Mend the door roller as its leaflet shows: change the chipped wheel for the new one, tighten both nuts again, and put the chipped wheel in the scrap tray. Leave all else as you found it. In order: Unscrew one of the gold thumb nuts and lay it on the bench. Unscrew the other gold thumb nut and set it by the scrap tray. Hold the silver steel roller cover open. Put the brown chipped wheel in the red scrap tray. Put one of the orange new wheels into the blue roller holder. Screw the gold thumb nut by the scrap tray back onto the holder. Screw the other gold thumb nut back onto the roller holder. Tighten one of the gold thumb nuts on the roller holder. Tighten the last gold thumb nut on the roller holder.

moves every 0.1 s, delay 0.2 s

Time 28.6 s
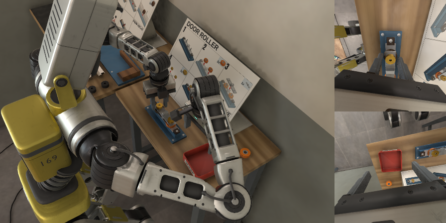C548 R527699406500600500444500583110e539676343 L495729467500600499594501534039e443678517

L500500500500500500496
L500500500500500500496
L500500500500500500496
L500500500500500500496
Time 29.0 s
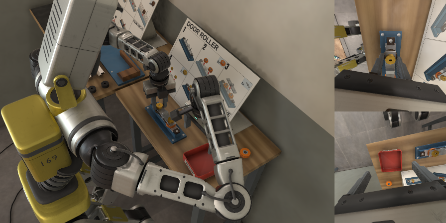C548 R527699406500600500444500583110e539676343 L495729467500600499594501534031e443678517

L500500500500500500496
L500500500500500500496
L500500500500500500496
hold
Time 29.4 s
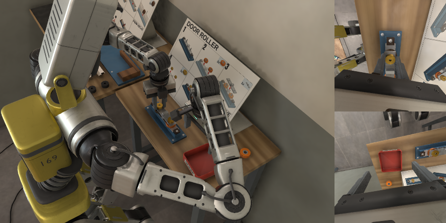C548 R527699406500600500444500583110e539676343 L495729467500600499594500534025e443678517

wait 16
L500500500500491500500
L500500500500475500500
L500500500501465500500
L500500500501461500500
L500500500500461500500
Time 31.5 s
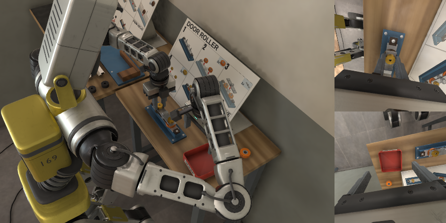C548 R527699406500600500444500583110e539676343 L495729467500600500579500561025e443679517

L500500500500461500500
L500500500500460500500
L500500500500460500500
L500500500500461500500
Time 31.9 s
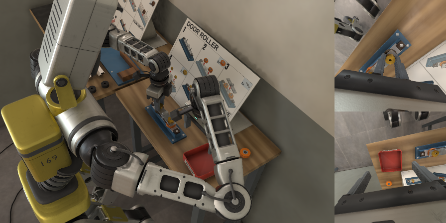C548 R527699406500600500444500583110e539676343 L495729467500600500538500593025e443680516

L500500500500461500500
L500500500500461500500
L500500500500461500500
L500500500500460500500
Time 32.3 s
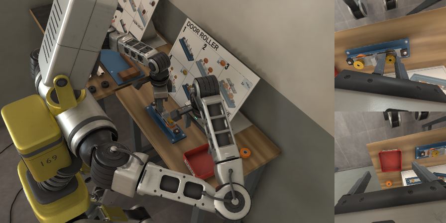C548 R527699407500600500444500583110e539676343 L495729467500600500479500598025e442682516

L500500500500460500500
L500500500500461500500
L500500500500461500500
L500500500500460500500
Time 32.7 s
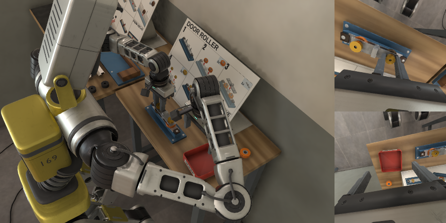C548 R527699406500600500444500583110e539676343 L495729467500600500423500563025e442685515

L500500500500460500500
L500500500500461500500
L500500500500461500500
L500500500500461500500
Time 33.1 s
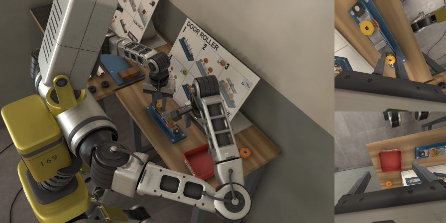C548 R527699406500600500444500583110e539676343 L495729467500600500400500509025e442688514

L500500500500469500500
L500500500500485500500
hold
hold
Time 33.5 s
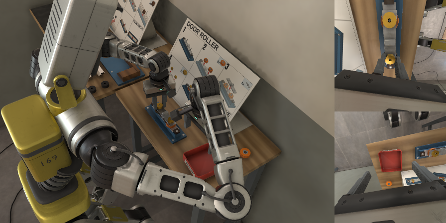C548 R527699406500600500444500583110e539676343 L495729467500600500406500466025e442690514

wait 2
L500499500e500495502
hold
L500500500
hold
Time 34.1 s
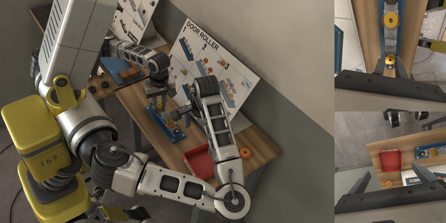C548 R527699407500600500444500583110e539676343 L495728467500600500406500466025e442689514

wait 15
L500500500500500500515
L500500500500500500514
hold
hold
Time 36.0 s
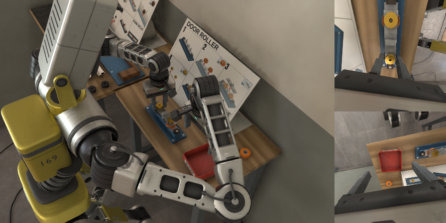C548 R527699406500600500444500583110e539676343 L495728467500600500406500466039e442689514

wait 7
L500500500500504500500
L500500500500515500500
L500500500500526500500
L500500500500530500500
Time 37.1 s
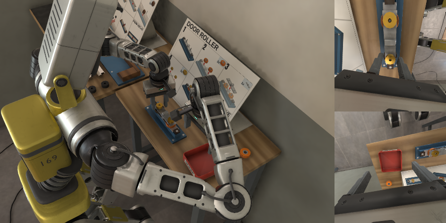C548 R527699406500600500444500583110e539676343 L495729467500600500404500472039e442689514

L500500500500531500500
L500500500500531500500
L500500500500530500500
L500500500500530500500
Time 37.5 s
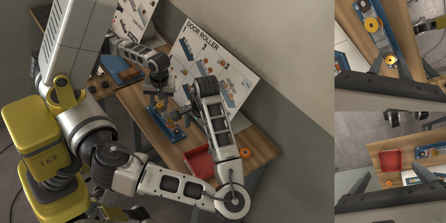C548 R527699406500600500444500583110e539676343 L495729467500600500401500517039e442688514

L500500500500530500500
L500500500500530500500
L500500500500531500500
L500500500500531500500
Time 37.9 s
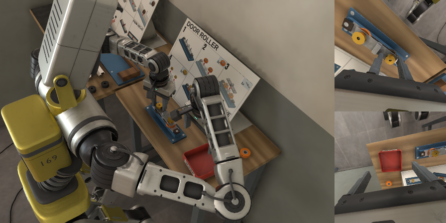C548 R527699406500600500444500583110e539676343 L495729467500600500419500559039e442686515

L500500500500530500500
L500500500500530500500
L500500501500531500500
L501500500500531500500
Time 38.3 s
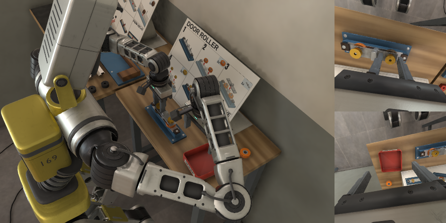C548 R527699406500600500444500583110e539676343 L495729467500600500459500591039e442685515

L501500500500530500500
L500500500500530500500
L500500500500530500500
L500500500500531500500
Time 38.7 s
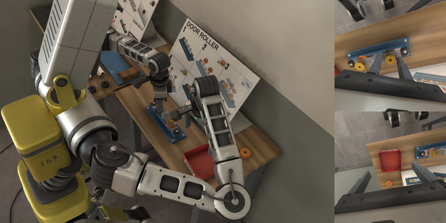C548 R527699406500600500444500583110e539676343 L495729467500600500505500600039e442684516

L500500500500531500500
L500500500500530500500
L500500500500530500500
L500500500500530500500
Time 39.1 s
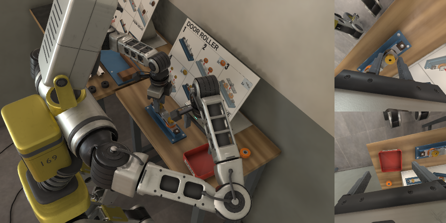C548 R527699406500600500444500583110e539676343 L495729467500600499549500587039e442683516

L500500500500531500500
L500499500500531500500
L499499500500530500500
L499500500500526500500
